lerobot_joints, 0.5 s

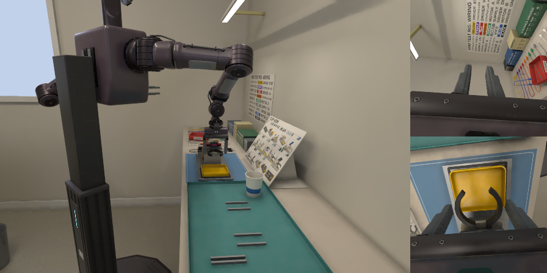R joints 87 53 -116 108 -63 -10 96, 410 -243 989, 1 0 -100, -73 69 -1, 90. L joints -50 33 28 141 -11 3 133, 446 263 1258, 94 -35 1, 1 0 -100, 24. Torso joints 918. Base. Camera -413 -919 1349, 72 65 -26, 67 -74 2
{"right_j1.pos": 87.5, "right_j2.pos": 53.2, "right_j3.pos": -116.0, "right_j4.pos": 108.0, "right_j5.pos": -63.4, "right_j6.pos": -10.3, "right_j7.pos": 96.1, "right_grip.pos": 82, "left_j1.pos": -49.7, "left_j2.pos": 33.5, "left_j3.pos": 27.9, "left_j4.pos": 141.1, "left_j5.pos": -10.7, "left_j6.pos": 2.6, "left_j7.pos": 132.7, "left_grip.pos": 22, "t1.pos": 917.7, "forward.pos": 0.0, "left.pos": 0.0, "turn_left.pos": 0.0}

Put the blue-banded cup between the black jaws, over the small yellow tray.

{"right_j1.pos": 93.5, "right_j2.pos": 55.2, "right_j3.pos": -116.0, "right_j4.pos": 112.1, "right_j5.pos": -67.5, "right_j6.pos": -7.2, "right_j7.pos": 98.7, "right_grip.pos": 82, "left_j1.pos": -49.8, "left_j2.pos": 33.5, "left_j3.pos": 28.3, "left_j4.pos": 141.4, "left_j5.pos": -10.8, "left_j6.pos": 2.4, "left_j7.pos": 133.0, "left_grip.pos": 22, "t1.pos": 915.6, "forward.pos": 0.0, "left.pos": 0.1, "turn_left.pos": 0.0}
